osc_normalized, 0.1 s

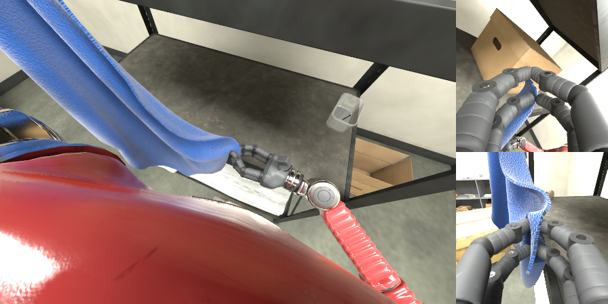R 271 87 1004, 7 100 -6, 100 -7 1, 0, tips 18 -6 147, 18 8 147, -18 8 148, -18 -8 148. L 220 464 1620, 75 -66 1, -51 -56 66, 0, tips 18 3 146, 18 -6 147, -18 -4 146, -18 13 145. Head 25 63. Camera 76 27 1424, 41 19 -89, 42 -91 0

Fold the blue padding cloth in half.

[0.006, -0.027, 0.001, 0.015, -0.022, -0.002, 1.00, 0.000, 0.000, 0.000, 0.000, 0.000, 0.000, 0.000, 0.000, 0.000, 0.000, 0.000, 0.000, 0.003, 0.098, -0.087, 0.030, -0.016, 0.037, 1.00, 0.000, 0.000, 0.000, 0.000, 0.000, 0.000, 0.000, 0.000, 0.000, 0.000, 0.000, 0.000, 0.000, 0.000]
